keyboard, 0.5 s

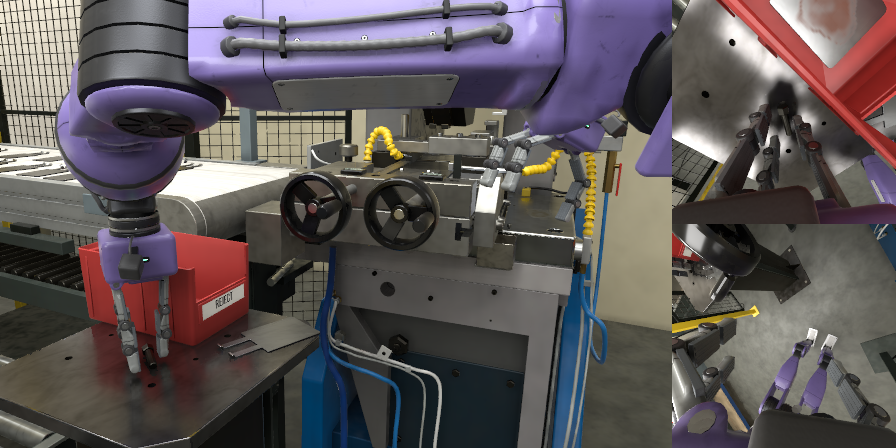R 303 174 804, -39 90 -18, 86 42 27, 128. L -264 348 675, 1 100 0, 89 -1 46, 28. Camera 1263, 0 25 97, 100 -1 0

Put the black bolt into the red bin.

L> a1 f8 s1 x28
